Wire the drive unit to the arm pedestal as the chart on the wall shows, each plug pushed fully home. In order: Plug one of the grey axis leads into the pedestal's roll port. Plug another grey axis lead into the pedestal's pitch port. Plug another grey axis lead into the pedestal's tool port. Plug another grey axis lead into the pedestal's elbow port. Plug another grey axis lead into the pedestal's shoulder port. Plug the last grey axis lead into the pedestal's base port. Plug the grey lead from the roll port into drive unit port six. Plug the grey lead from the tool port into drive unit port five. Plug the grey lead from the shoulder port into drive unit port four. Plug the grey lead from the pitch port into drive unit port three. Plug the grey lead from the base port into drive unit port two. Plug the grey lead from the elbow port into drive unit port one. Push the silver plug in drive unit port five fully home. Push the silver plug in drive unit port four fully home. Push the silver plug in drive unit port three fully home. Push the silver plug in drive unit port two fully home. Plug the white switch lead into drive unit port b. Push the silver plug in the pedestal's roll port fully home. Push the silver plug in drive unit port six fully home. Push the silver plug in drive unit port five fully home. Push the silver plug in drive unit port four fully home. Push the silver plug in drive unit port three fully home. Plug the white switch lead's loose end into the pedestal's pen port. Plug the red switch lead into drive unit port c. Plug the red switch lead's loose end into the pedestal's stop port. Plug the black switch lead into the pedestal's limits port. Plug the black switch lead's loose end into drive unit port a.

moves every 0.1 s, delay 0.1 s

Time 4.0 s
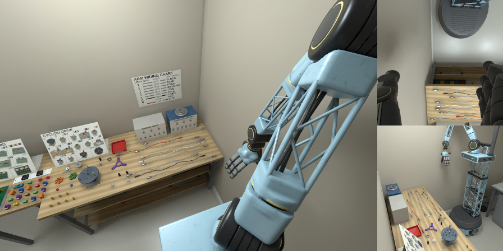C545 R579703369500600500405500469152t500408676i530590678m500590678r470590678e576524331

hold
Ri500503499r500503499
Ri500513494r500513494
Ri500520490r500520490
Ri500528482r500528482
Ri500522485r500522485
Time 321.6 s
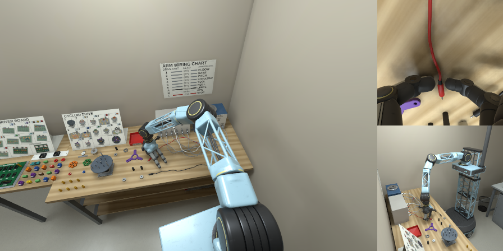C546 R428770427499599489576494435016t500479658i530625657m500519660r470624657e515632398

hold
hold
Rt500500501m500498500
Rt500504501m500495500
hold
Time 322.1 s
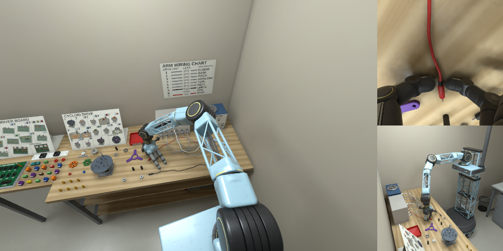C545 R427771426499599490576494435016t500480657i530625657m500519660r470624657e515632398

Rt500504501m500495500
Rt500503501m500495500
Rt500503501m500495500
Rt500503500m500495500
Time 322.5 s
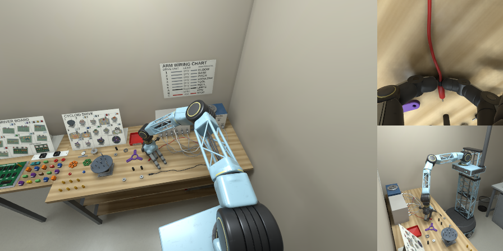C545 R427771426498599490576494435006t500484657i530625657m500513660r470624657e515632398

Rt500504500m500495500
Rt500502499i500499501m500495497r500499501
Rt500503499i500496503m500494497r500497503
Ri500496504r500495504
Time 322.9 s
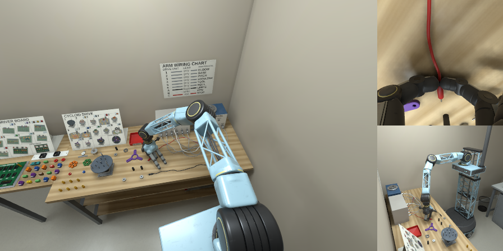C545 R427771426499599490576494435001t500486658i530625657m500510661r470624657e515632398

Ri500496504r500495504
Ri500496503
Ri500499501r500498502
hold
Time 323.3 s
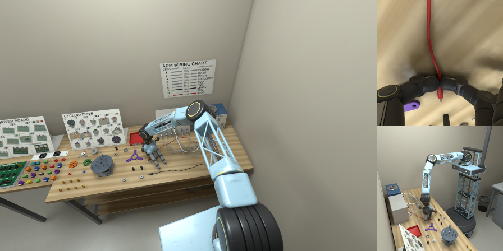C545 R427771426499599490576494435000t500486658i530620661m500509660r470619662e515632398

hold
hold
R500499499r500500499
R500496499
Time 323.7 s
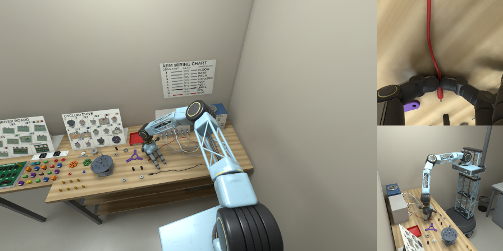C545 R427771426499599490576494435000t500486658i530620661m500509660r470618663e515632398

R500492500r500499500
R500488500
R500485500
R500484500
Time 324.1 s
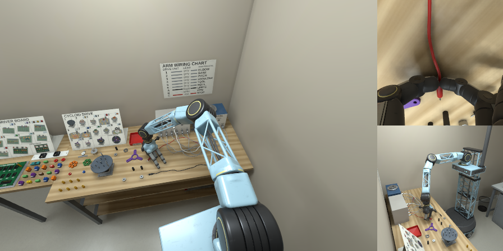C545 R427768426499599490576494435000t500486658i530620661m500509660r470617663e515629398

R500489500
hold
hold
hold
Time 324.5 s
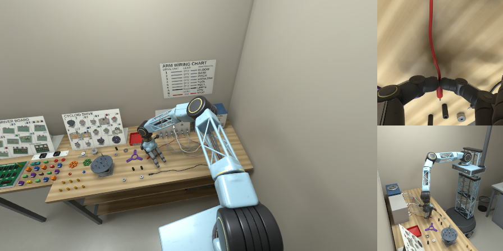C545 R427764426499599490576494435000t500486658i530620661m500509660r470617663e516627398

hold
Ri500506495r500508494
hold
Ri500506495r500508494
hold
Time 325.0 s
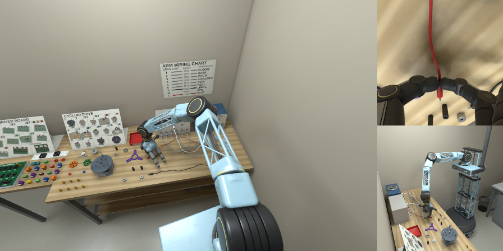C545 R427764426499599489576494435000t500486658i530623659m500509660r470623658e516627398

hold
Rr500502498
hold
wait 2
R499491492
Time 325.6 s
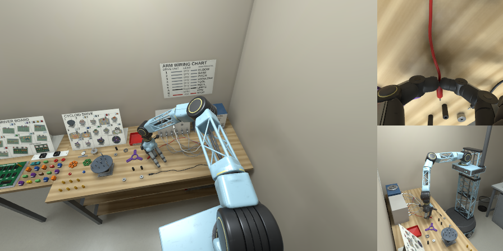C545 R427764426499599489576494435000t500486658i530626655m500509660r470626656e516627398

R499482482e507482500
R508476471e515470500
R520477465e521465500
R530479463500500500500e525462499
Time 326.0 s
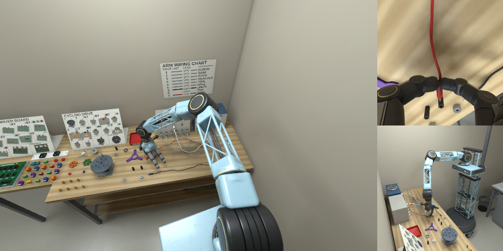C545 R429757418498599490575495435000t500486658i530626655m500509660r470626656e521616398

R534481460e527464498
R533482458e525465496
R530481457e519465494
R524481454499500499500e513468493
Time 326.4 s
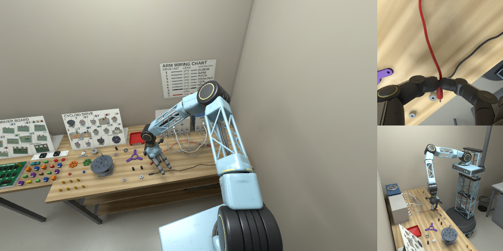C545 R440750404498600491575496434000t500486658i530626655m500509660r470626656e528604397

R517480451e506470492
R507481448e496471491
R500482448e489475491
R493482447e483478491
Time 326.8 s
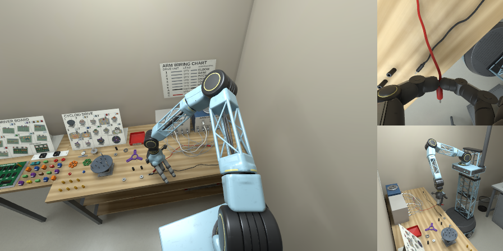C545 R447742384498600491575495434000t500486658i530626655m500509660r470626656e531591394

R488482448e478480490
R485483449e475482490
R483484449e473485489
R482484450e472486489
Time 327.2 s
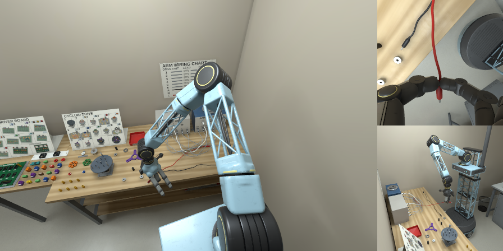C545 R443735363498600490575495434000t500486658i530626655m500509660r470626656e522581390

R481483450e470487488
R480483451e469488487
R480484451e469489486
R479484451e467490484
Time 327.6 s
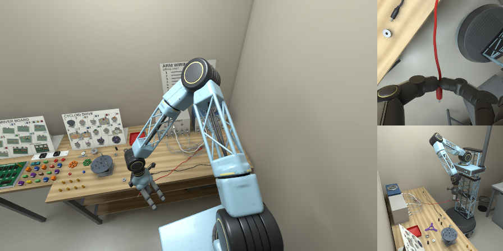C545 R435728343498599490575495434000t500486658i530626655m500509660r470626656e510576384

R479484450500500500500e467491484
R478484451
R479485452
R481485454
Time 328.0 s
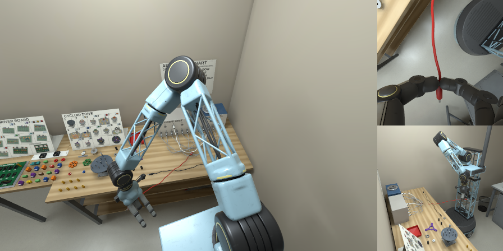C545 R426721320498600490575495434000t500486658i530626655m500509660r470626656e492570375

R482486457
R485488465
R488491472e483500490
R493495484
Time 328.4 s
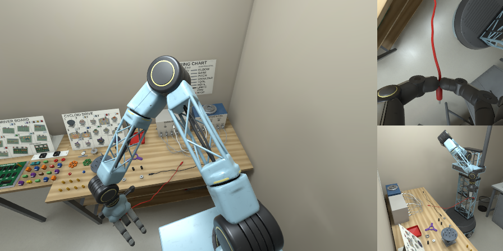C545 R419716305499600490575495434000t500486658i530626655m500509660r470626656e484568369

hold
hold
hold
hold
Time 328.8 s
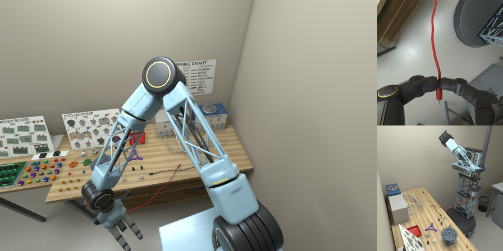C545 R417715301498599490575495434000t500486658i530626655m500509660r470626656e481568368

hold
hold
hold
R504489510
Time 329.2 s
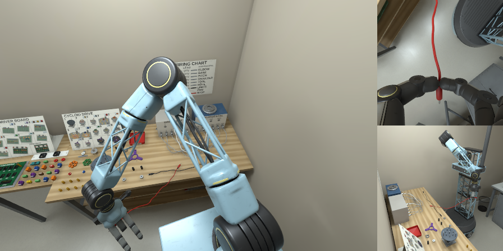C545 R418715301498599490575495434000t500486658i530626655m500509660r470626656e481568368

R508478521
R512468532
R514465537
R514463540e553483510
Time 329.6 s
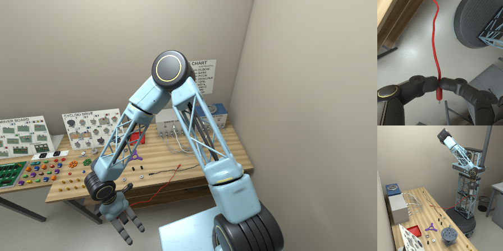C545 R420707308498599490575495434000t500486658i530626655m500509660r470626656e491563370

R515463541
R516467541500505500500
R516472539499511500500
R516478537499516500500
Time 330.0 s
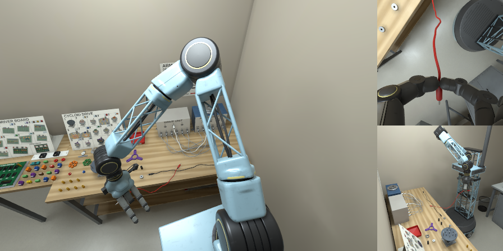C546 R426692325497599490574495433000t500486658i530626655m500509660r470626656e512556373

R516481537499518500500
R516484537500520501500
R516486536500520501500e534487492
R517488536500520501500e532489492
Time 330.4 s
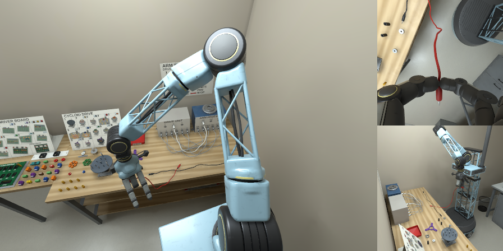C546 R433683342493599490552495415000t500486658i530626655m500509660r470626656e533548370

R517489537499520501500e530490492
R518490538500521501500e528490491
R518492537500520501500e525491491
R518496537500520501500e522493491
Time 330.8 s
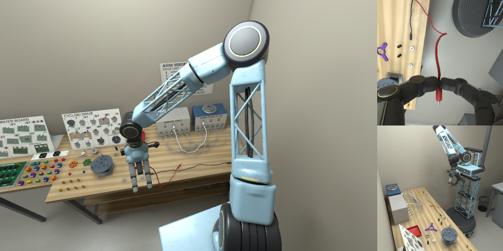C545 R440679357489599492526495403000t500486658i530626655m500509660r470626656e545544367

R518499538500520501500
R519503537500520501500
R520505537500520501500
R520509537500520501500
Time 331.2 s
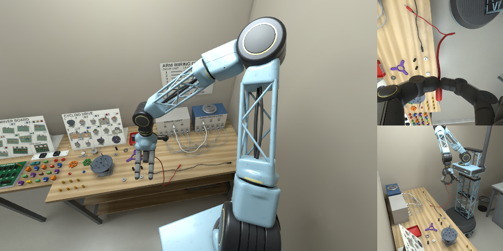C545 R447679371486599494501494400000t500486658i530626655m500509660r470626656e550542364

R519511536500520501500
R518513535500520501500
R519515534500520501500
R519517533500520502500
